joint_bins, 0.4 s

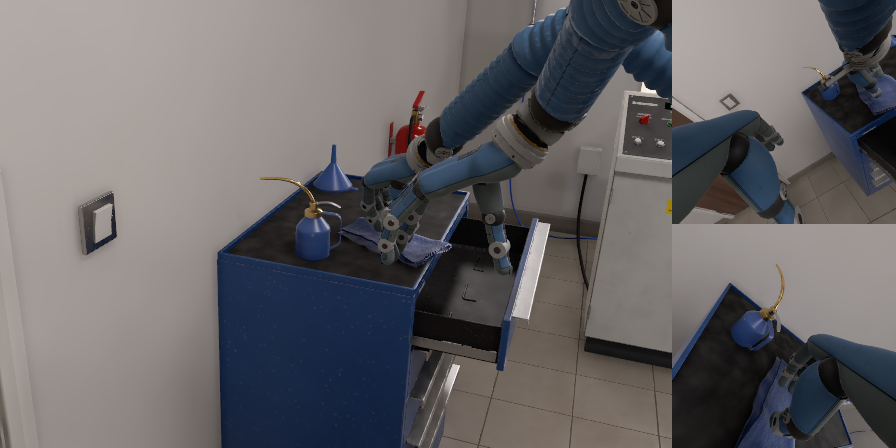R joints 125 -15 -28 93 -16 -5 39, 789 -499 208, -6 -32 -94, 91 -41 8, 51, tips 27 34 198, 37 112 200, 7 110 200, -22 110 194. L joints 137 2 59 108 90 58 -77, 592 -100 339, 0 0 -100, -100 0 0, 154, tips 26 17 196, 37 -167 198, 7 -168 200, -22 -169 194. Torso joints 334. Camera 411 1042 840, 30 -88 -37, -94 -33 4

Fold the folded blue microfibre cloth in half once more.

137 156 142 122 123 129 118 46 128 135 128 128 122 127 128 124 128 128 124 128 128 128 128 129 128 128 128 255 128 128 128 128 128 128 128 128 128 128 128 128 128
